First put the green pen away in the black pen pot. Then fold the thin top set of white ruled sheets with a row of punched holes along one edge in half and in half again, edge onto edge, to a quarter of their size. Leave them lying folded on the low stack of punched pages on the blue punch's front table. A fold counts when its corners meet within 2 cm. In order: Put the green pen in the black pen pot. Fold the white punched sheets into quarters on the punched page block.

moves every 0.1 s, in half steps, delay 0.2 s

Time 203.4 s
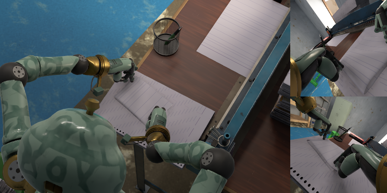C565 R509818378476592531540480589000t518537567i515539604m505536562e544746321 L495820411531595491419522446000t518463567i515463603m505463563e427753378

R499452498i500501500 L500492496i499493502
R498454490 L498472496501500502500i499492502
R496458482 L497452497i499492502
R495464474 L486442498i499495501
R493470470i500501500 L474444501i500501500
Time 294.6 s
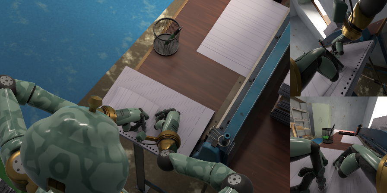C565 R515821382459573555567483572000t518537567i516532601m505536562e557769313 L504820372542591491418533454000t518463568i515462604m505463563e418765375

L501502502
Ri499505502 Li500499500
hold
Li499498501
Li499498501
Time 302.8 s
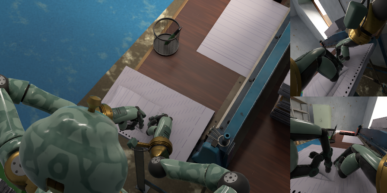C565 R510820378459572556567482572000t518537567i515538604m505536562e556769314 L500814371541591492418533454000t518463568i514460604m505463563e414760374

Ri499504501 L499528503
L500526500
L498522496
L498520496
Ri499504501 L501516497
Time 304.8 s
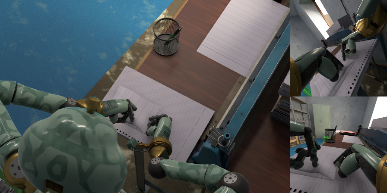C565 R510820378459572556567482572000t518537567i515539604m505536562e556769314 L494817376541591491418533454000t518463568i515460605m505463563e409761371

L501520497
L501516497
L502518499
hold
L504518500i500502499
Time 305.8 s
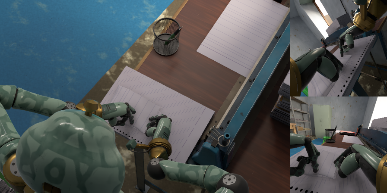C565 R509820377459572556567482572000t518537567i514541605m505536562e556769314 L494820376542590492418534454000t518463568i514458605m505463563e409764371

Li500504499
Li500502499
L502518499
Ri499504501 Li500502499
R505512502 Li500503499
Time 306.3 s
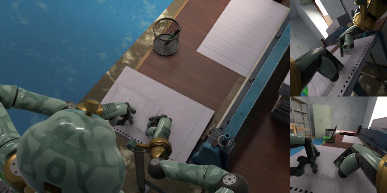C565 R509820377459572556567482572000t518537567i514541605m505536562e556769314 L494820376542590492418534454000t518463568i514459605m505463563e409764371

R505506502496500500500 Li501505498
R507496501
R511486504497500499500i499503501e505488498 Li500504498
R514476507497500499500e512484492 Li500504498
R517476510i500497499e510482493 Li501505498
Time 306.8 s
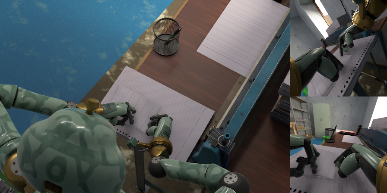C565 R511819378459573554567483573000t518537567i514544606m505536562e556768314 L494820376542590492418534454000t518463568i515461604m505463563e409764371

R521486513e508484494
R522498514
R519512513i500498500 Li501505498
R511522510 Li501506497
R502526505 Li501507497
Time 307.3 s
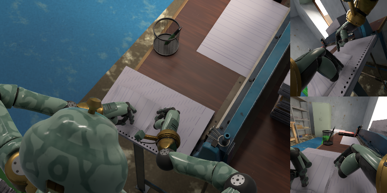C565 R516817381459574554566483573000t518537567i514541605m505536562e558765312 L495820376542590492418534454000t518463568i515461604m505463563e409764371

R496524502 Li501507497
R498518501 Li501508497
R500512500 Li502509496
R499512498 Li502508496
hold
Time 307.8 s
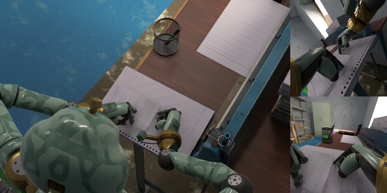C565 R516821382459574554566483573000t518537567i515538604m505536562e557768313 L495820376542590492418534454000t518463568i515462604m505463563e409764371

hold
Ri500502501 Li501509495
Li500510495
Li501511495
R498512501i499504501 Li503512495
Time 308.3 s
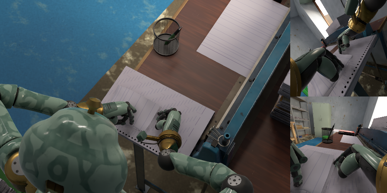C565 R516821382459573555566483573000t518537567i515538604m505536562e557768313 L495820376542590492418534454000t518463568i515462603m505463563e409764371

L497516497i503512494
L497512497i502510495
L498502496i503510494
Ri499503501 L498492496i502509495
Ri498506502 L499474498i502507496
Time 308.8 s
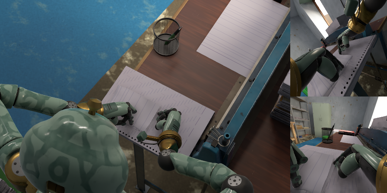C565 R516821383459573555566483573000t518537567i515537604m505536562e557769313 L495820376541591492418533454000t518463568i516467602m505463563e409763371

Ri498507502 L501460497e493478499
Ri498505502 L510460498i500499501
Ri498506502 L520466496i499494503
L528476494i498493504
Ri498507502 L530486493i499494503
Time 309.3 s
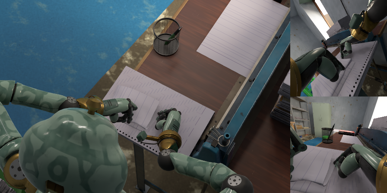C565 R516821382460573555566483573000t518537567i515539604m505536562e557768313 L497811375541591492418533454000t518463568i516469600m505463563e409757371

L524494496i499495502
L516500497i499497501
Li499496501
Ri498508502
Li500499501
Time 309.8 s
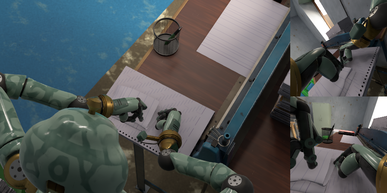C565 R516821382459573554566483573000t518537567i515539604m505536562e557768313 L502809374541591492418533454000t518463568i515462604m505463563e415756374

hold
Ri498508502
Ri498509502 Li500498501
L501502502
L499504503
hold
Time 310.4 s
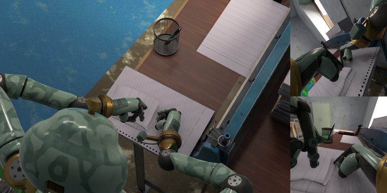C565 R516821382459573554566483573000t518537567i515539604m505536562e557768313 L502809374541591492418533454000t518463568i515460605m505463563e415756374

Ri498510502
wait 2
Ri497511503 L501504502
L503510503
L503516503
L504524505
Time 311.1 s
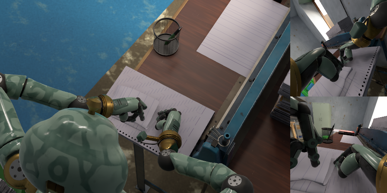C565 R516821382459573554566483573000t518537567i514540605m505536562e557768313 L502810375541591492418533454000t518463568i515459605m505463563e415757374

L504528505
L501528502
Ri498508502 L500524500
L499520498
L498518496
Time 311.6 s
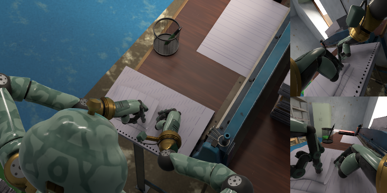C565 R516821382459573554566483573000t518537567i514541605m505536562e557768313 L503816375541591492418533454000t518463568i515459605m505463563e416762375

L497516497
L497512497i499501500
Ri498507502 L498510495
L498508495
L498508495
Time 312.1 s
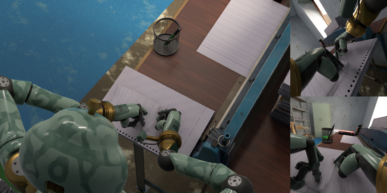C565 R516821382459573555566483573000t518537567i514541605m505536562e557768313 L502820374541591492418533454000t518463568i514459605m505463563e416764374

L497508493
L495508489498500501500i500502499
Ri498507502 L495508489i500503499
Ri498506502 L495508489
L495508489i501505498
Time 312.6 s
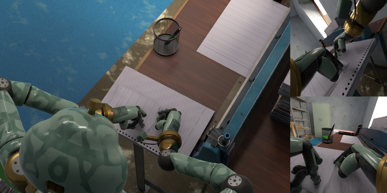C565 R516821382459573555566483573000t518537567i514541605m505536562e557768313 L501820373541591492418533453000t518463568i514457605m505463563e415765374

L494508487i501506498
L492508488i501507498
Ri498506502 L493508490i501506498
L495508489
L494508487i501508497
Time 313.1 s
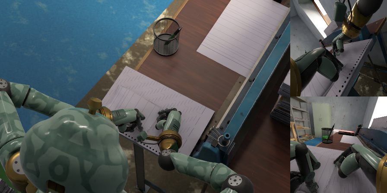C565 R516821382459573555566483573000t518537567i514540605m505536562e557768313 L500820371541591492418533453000t518463568i514457605m505463563e414765373

Li502510496
L498508495
Li502511496
hold
L498508495i502512496
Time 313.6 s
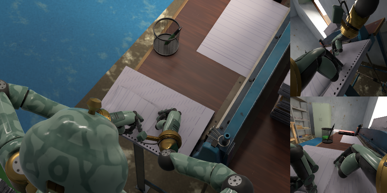C565 R516821382459573555566483573000t518537567i514540605m505536562e557768313 L500820369541591492418533454000t518463568i514456606m505463563e413766373

Li502512495
Li502513495
Li500501500
Li499497501
hold
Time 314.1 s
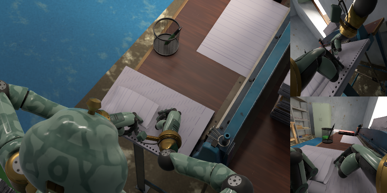C565 R516821382459573555566483573000t518537567i514541605m505536562e557768313 L499821369541591491418533453000t518464568i516465603m505463563e414766373

Li499497501
Ri499505501 Li499496501
hold
Li499496501
Ri498507502 Li499498501
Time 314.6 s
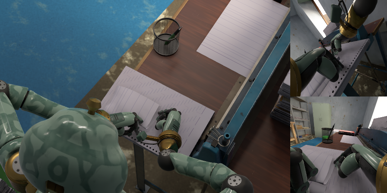C565 R516821382459573555566483573000t518537567i514540605m505536562e557768313 L499821369541591491418533453000t518463568i515462604m505463563e414766373

Ri498506502 L500500500
Ri498507502 L500498500i499497501
Ri498506502 L502494499
L502488499i500499500
L500478500
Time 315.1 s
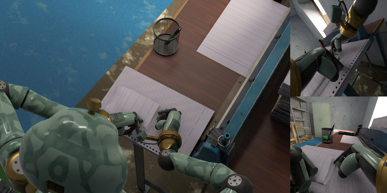C565 R516821382459573555566483573000t518537567i514541605m505536562e557768313 L499820369541591491418533453000t518463568i514459605m505463563e414765373

L499468498
Ri499505501 L502462505i500501500
L509464516i500502500e498478501
Ri499504501 L516476526i500501500
Ri499503501 L519490533
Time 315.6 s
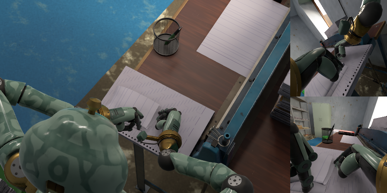C565 R516821383460573555566483573000t518537567i514541604m505536562e557768313 L500812370541591491418532453000t518463568i514460605m505463563e413760373

L518506531i500499500
Ri499503501 L514520527
Ri499502501 L508528514
L502528505
Ri499501500 L500524500i500499500
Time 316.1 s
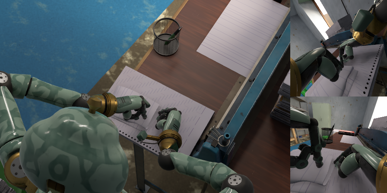C565 R516821383460573555566483573000t518537567i515540604m505536562e557768313 L504814378541591491418532453000t518463568i515462604m505463563e417760375

Ri499502500 L498520496
Ri499501500 L499516494i500499500
Ri499500500 L499514494i500499500
Ri499501501 L498512495
Ri500498500 L498510496
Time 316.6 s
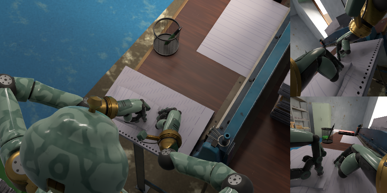C565 R516821383460573555567483573000t518537567i515539604m505536562e557768313 L504819377541591491418533453000t518463568i515463604m505463563e418764375

Ri500497499 L499508494
L499508492i499498501
Ri500499499 L496508491
Ri500499499 L495508489i499497501
Ri500499499 L497508488i499497501
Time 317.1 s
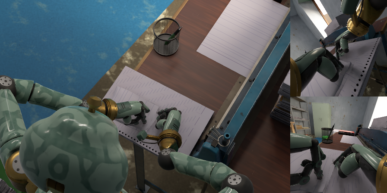C565 R516821383460573555567483573000t518537567i515537603m505536562e557768313 L504820376541591492418533454000t518463568i515460604m505463563e417765375

Ri500498499 L497508488
Ri500497499 L497508488
Ri500497499 L497508488i500501500
Ri501496499 L498508490i500503499
Ri501497498 L499508492
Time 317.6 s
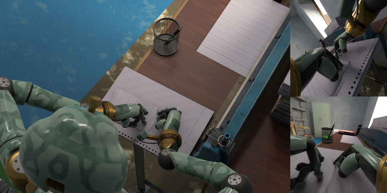C565 R516821383460574554567483573000t518537567i515535602m505536562e557768313 L502820374541591492418533454000t518463568i514456606m505463563e416766374

Li501505498
Li501506498
Li501506498
Ri500497499 Li501507498
Li501507498
Ri500496499 Li501508497
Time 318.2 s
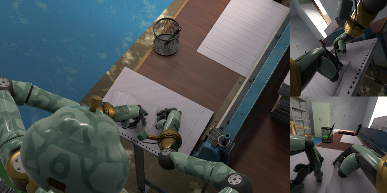C565 R516822383460574554567483573000t518537567i516533601m505536562e557769313 L502820374541591492418533454000t518463568i514456606m505463563e416766374

Li501508497
L498510495
Ri501498498 L495510494i501508497
L494510492
Ri501499499 L494510492
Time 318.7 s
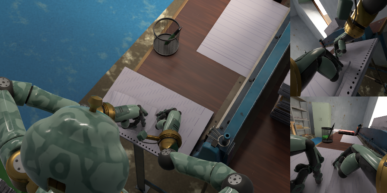C565 R516822383459574554567483573000t518537567i516531601m505536562e557768313 L502820374542591492418533454000t518463568i514458605m505463563e415766374

Ri499502501 L494512492i501508497
Ri499503502 L493512490
L492512488
Ri499504503 L492512488i502510496
L492512488
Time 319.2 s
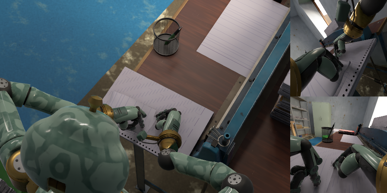C565 R516822383459574554566483573000t518537567i517528598m505536562e557769313 L501820372542591492418534454000t518463568i514457605m505463563e414766373

L492512488i502512496
Ri499504502 L493512490i502513495
L493512490i502514495
Ri498505503 Li503514495
Ri497508504 L494512492
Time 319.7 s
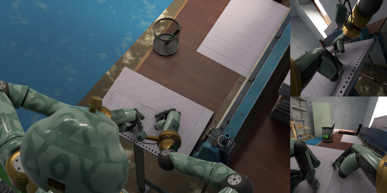C565 R516822382459574554566483573000t518537568i517527598m505536562e557769313 L500820371542590492418534454000t518463568i514457605m505463563e413766373

Li502510496
Li502509496
Ri496509504 Li501507497
Ri496509505 Li501505498
hold
